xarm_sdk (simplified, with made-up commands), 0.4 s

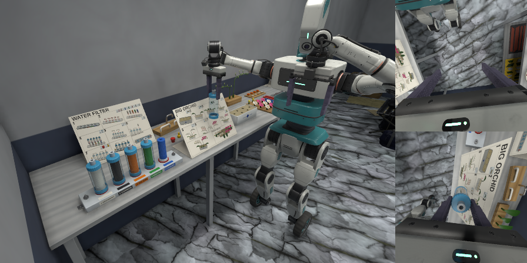R 444 -316 1126, 0 0 -100, 2 -100 0, 56. L 407 170 1185, 0 0 -100, 0 100 0, 128. Base. Camera 1256 479 1516, -57 -67 -48, -75 66 -2
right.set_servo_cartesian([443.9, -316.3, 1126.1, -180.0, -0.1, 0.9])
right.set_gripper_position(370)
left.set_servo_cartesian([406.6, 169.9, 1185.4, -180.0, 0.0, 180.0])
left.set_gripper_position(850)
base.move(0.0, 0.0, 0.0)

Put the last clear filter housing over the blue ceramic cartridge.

right.set_servo_cartesian([443.4, -316.3, 1126.6, -180.0, -0.2, 0.9])
right.set_gripper_position(304)
left.set_servo_cartesian([406.0, 169.8, 1185.6, -180.0, 0.0, 180.0])
base.move(118.4, 0.0, 0.0)
